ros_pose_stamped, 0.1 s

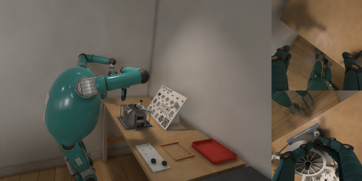R 347 48 186, 0 1 -100, 45 89 1, 18, tips 0 -17 145, 12 18 146, -12 18 147. L 339 381 218, 2 0 -100, 57 -82 1, 126, tips 0 75 146, 12 -74 147, -12 -74 147. Base. Camera -112 -1209 615, 40 88 -25, 92 -39 8
right_pose: {position: {x: 0.3468, y: 0.0476, z: 0.1856}, orientation: {x: 0.233, y: 0.973, z: 0.006, w: 0.001}}
right_gripper: {position: 0.0179}
right_thumb: {thumb_x: 0.0000, thumb_y: -0.0169, thumb_z: 0.1452}
right_index: {index_x: 0.0115, index_y: 0.0179, index_z: 0.1463}
right_middle: {middle_x: -0.0115, middle_y: 0.0184, middle_z: 0.1469}
left_pose: {position: {x: 0.3392, y: 0.3807, z: 0.2176}, orientation: {x: 0.954, y: 0.301, z: 0.008, w: 0.002}}
left_gripper: {position: 0.1261}
left_thumb: {thumb_x: 0.0000, thumb_y: 0.0750, thumb_z: 0.1457}
left_index: {index_x: 0.0115, index_y: -0.0742, index_z: 0.1466}
left_middle: {middle_x: -0.0115, middle_y: -0.0741, middle_z: 0.1468}
base: {forward: 0.0000, left: 0.0000, turn_left: 0.000}

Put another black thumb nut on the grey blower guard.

right_pose: {position: {x: 0.3427, y: 0.0493, z: 0.1836}, orientation: {x: 0.233, y: 0.972, z: 0.006, w: 0.001}}
right_gripper: {position: 0.0034}
right_thumb: {thumb_x: 0.0000, thumb_y: -0.0029, thumb_z: 0.1401}
right_index: {index_x: 0.0115, index_y: 0.0066, index_z: 0.1428}
right_middle: {middle_x: -0.0115, middle_y: 0.0044, middle_z: 0.1419}
left_pose: {position: {x: 0.3392, y: 0.3807, z: 0.2175}, orientation: {x: 0.954, y: 0.301, z: 0.008, w: 0.002}}
left_gripper: {position: 0.1258}
left_thumb: {thumb_x: 0.0000, thumb_y: 0.0751, thumb_z: 0.1457}
left_index: {index_x: 0.0115, index_y: -0.0745, index_z: 0.1466}
left_middle: {middle_x: -0.0115, middle_y: -0.0741, middle_z: 0.1469}
